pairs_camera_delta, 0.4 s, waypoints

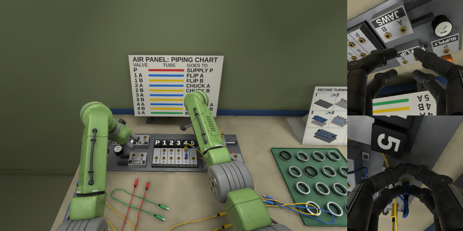R 140 105 839, 21 63 75, -31 -68 66, 0, tips 19 -5 147, 18 5 148, -18 12 146, -18 -10 146. L -189 111 719, 15 43 89, -91 -30 30, 22, tips 18 19 147, 18 -19 146, -18 -19 146, -18 19 146. Base. Head 0 46. Camera 742, 0 -70 -72

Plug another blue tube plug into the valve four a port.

R: position x=+1 y=-1 z=+0 rotation rx=-0.1 ry=+0.0 rz=+0.0 grip=+22 thumb thumb_x=+0 thumb_y=-15 thumb_z=+0 index index_x=+0 index_y=+14 index_z=-1 middle middle_x=+0 middle_y=+9 middle_z=+1 ring ring_x=+0 ring_y=-12 ring_z=+1 | L: position x=+0 y=+0 z=+1 grip=-1 thumb thumb_x=+0 thumb_y=+0 thumb_z=+0 index index_x=+0 index_y=-1 index_z=+0 middle middle_x=+0 middle_y=+0 middle_z=+0 ring ring_x=+0 ring_y=+0 ring_z=+0 | base forward=+0 left=+0 turn_left=+0.0 | head pan=+0.0 tilt=+0.5
